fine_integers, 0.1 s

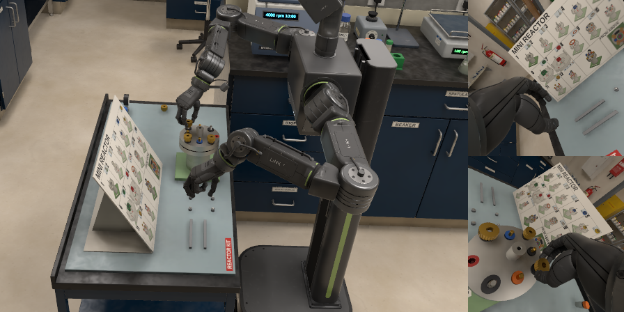R 451 -36 175, 1 0 -100, 76 65 1, 19, tips 14 23 104, 20 54 105, 5 55 105, -8 36 47, -18 35 43. L 408 372 207, 0 0 -100, -100 0 0, 33, tips 12 -17 104, 20 -62 106, 5 -62 105, -8 -34 55, -18 -33 50. Base. Camera 452 1534 1146, -8 -82 -57, -100 4 8
45110,-3645,17477,13092,28489,41,1878,1359,2325,10415,2034,5448,10476,506,5478,10456,-816,3591,4723,-1834,3470,4333,40845,37173,20668,-22202,22216,20,3257,1227,-1670,10421,2016,-6173,10568,495,-6202,10537,-846,-3357,5528,-1815,-3262,4982,0,0,0

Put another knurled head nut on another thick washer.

45093,-3648,17026,13094,28489,47,361,1414,4038,9895,1902,4653,10225,476,4619,10097,-829,3523,4686,-1775,3390,4398,40841,37185,20664,-22172,22219,30,3226,1241,-1634,10423,2014,-6178,10566,492,-6208,10534,-851,-3361,5525,-1796,-3252,4979,1,-8,-1
